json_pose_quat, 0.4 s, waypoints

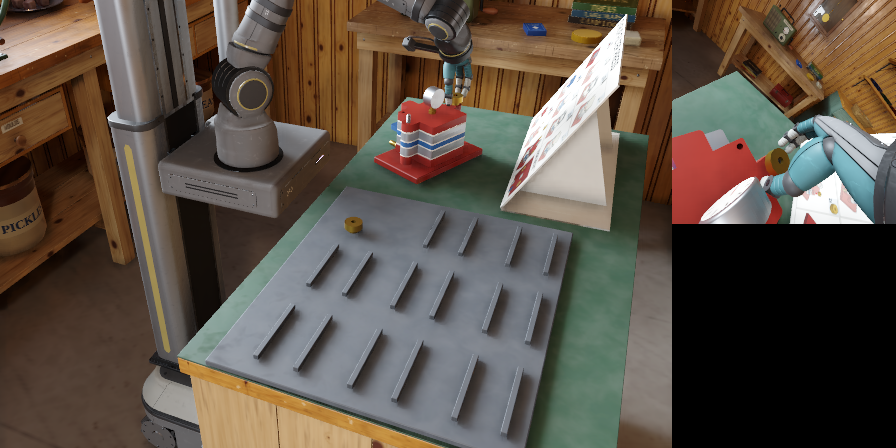R 458 173 125, 0 0 -100, 16 99 0, 45, tips 13 11 104, 18 68 105, 3 68 105. Base. Camera 728 -1112 657, -32 77 -55, 92 38 -1
{"arm": {"position": [0.458, 0.173, 0.125], "rotation": [0.003, 0.079, 0.997, -0.001], "gripper": 0.045, "thumb": [0.013, 0.011, 0.104], "index": [0.018, 0.068, 0.105], "middle": [0.003, 0.068, 0.105]}, "base": [0.000, 0.000, 0.000]}

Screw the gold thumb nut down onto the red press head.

{"arm": {"position": [0.458, 0.171, 0.125], "rotation": [-0.001, -0.266, 0.964, 0.000]}}
